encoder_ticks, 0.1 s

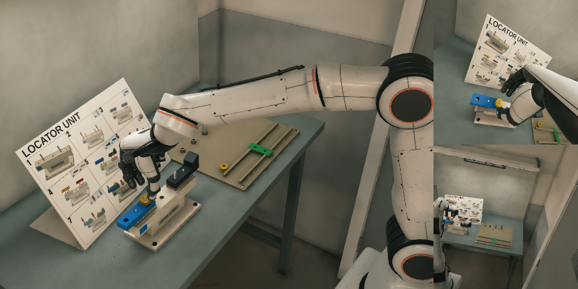R joints -27 10 101 -44 49 41, 641 225 156, 0 0 -100, 99 -16 0, 43, tips 21 34 176, 33 99 178, 9 99 178, -14 57 94, -31 55 85. Torso joints 455. Camera -33 748 882, 52 -62 -58, -76 -65 0
1745,2163,3194,1546,2607,2517,43,21,34,176,33,99,178,9,99,178,-14,57,94,-31,55,85,455

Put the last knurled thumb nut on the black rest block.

1750,2159,3193,1557,2605,2498,42,21,35,176,33,98,178,9,98,178,-14,57,94,-30,55,85,455
